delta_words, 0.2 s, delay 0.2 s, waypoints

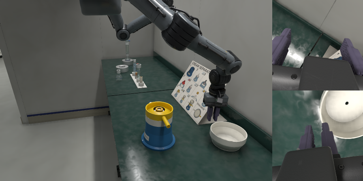R 354 495 774, 0 100 0, 100 1 -5, 18. L 316 141 1471, 54 75 37, 58 -2 -82, 94. Base. Camera 642, -1 41 91, 100 2 0

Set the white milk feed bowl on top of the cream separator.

R right 8 down 37 near 2 tipaway 0 L right 0 tipaway 0 B500500500
